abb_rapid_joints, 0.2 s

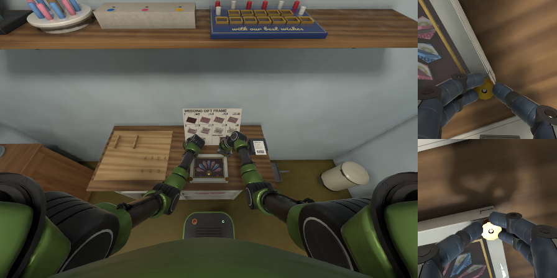R joints -6 15 67 37 -75 94, 569 -117 864, 0 -5 -100, -12 -99 5, 11, tips 0 -14 143, 12 11 145, -12 19 147. L joints -19 14 68 -38 -76 -94, 565 122 866, -2 -4 -100, 52 85 -4, 12, tips 0 15 144, 12 -12 145, -12 -17 146. Torso joints 794. Base. Head 0 57. Camera 126 1 1786, 53 0 -85, 0 -100 0
T_ROB_R: MoveAbsJ [-5.5,14.9,66.9,37.5,-74.9,94.3], vmax, fine, tool0;
T_ROB_R: g_MoveTo 11.1;
T_ROB_R: Set_thumb [0.0,-13.5,143.2];
T_ROB_R: Set_index [11.5,10.5,144.6];
T_ROB_R: Set_middle [-11.5,18.7,146.6];
T_ROB_L: MoveAbsJ [-19.1,14.2,67.9,-38.2,-75.8,-94.4], vmax, fine, tool0;
T_ROB_L: g_MoveTo 12.2;
T_ROB_L: Set_thumb [0.0,14.6,143.8];
T_ROB_L: Set_index [11.5,-12.1,144.6];
T_ROB_L: Set_middle [-11.5,-17.3,146.1];
Set_torso [793.6];
Set_base [0.0,0.0,0.0];
Set_head [-0.1,57.4];

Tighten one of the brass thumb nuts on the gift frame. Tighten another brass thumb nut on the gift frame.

T_ROB_R: MoveAbsJ [-5.6,14.4,67.6,37.6,-74.9,94.7], vmax, fine, tool0;
T_ROB_R: g_MoveTo 0.0;
T_ROB_R: Set_thumb [0.0,-8.0,141.2];
T_ROB_R: Set_index [11.5,8.7,143.5];
T_ROB_R: Set_middle [-11.5,11.7,144.1];
T_ROB_L: MoveAbsJ [-19.1,14.0,68.3,-38.2,-75.5,-94.7], vmax, fine, tool0;
T_ROB_L: g_MoveTo 0.0;
T_ROB_L: Set_thumb [0.0,9.6,141.8];
T_ROB_L: Set_index [11.5,-8.7,143.7];
T_ROB_L: Set_middle [-11.5,-11.2,144.6];
